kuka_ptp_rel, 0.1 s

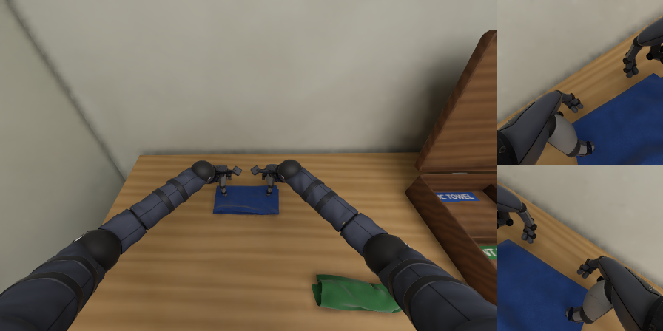R joints 42 15 -49 70 24 -56 40, 657 -75 47, -1 15 -99, 100 6 0, 66, tips 15 6 124, 24 87 125, 7 87 125, -10 41 66, -21 39 59. L joints 45 20 -56 71 28 -54 45, 655 90 46, 0 -16 -99, -100 4 0, 66, tips 15 -7 125, 24 -87 125, 6 -87 125, -10 -40 66, -22 -39 60. Torso joints 773. Base. Head 0 45. Camera 131 0 687, 71 0 -71, 0 -100 0

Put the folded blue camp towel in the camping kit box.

R: PTP_REL {A1 -0.05, A2 -0.16, A3 -0.05, A4 -0.46, A5 -0.08, A6 0.40, A7 -0.05}
R: GRIP(66.5)
L: PTP_REL {A1 -0.12, A2 -0.11, A3 -0.04, A4 -0.42, A5 -0.08, A6 0.42, A7 -0.07}
L: GRIP(66.1)
